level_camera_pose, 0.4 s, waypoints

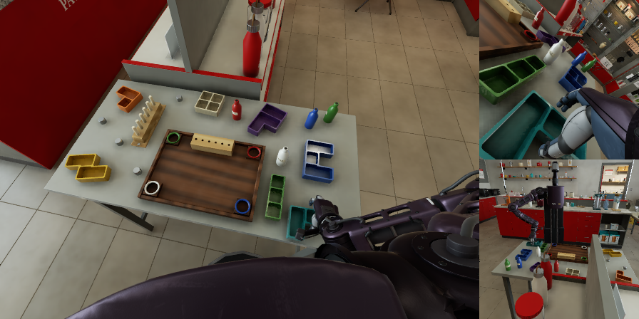R 220 666 171, 0 100 0, 19 0 98, 66, tips 13 0 104, 20 79 105, 5 78 105, -8 34 56, -18 32 50. Base. Camera 700, 0 88 48, 100 0 0
R555667293500600500519500598066t500500500i500500500m500500500r500500500l500500500 B500500500

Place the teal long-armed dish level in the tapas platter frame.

R555668293500600500519500598064t500501500i500499500m500499500r500500501
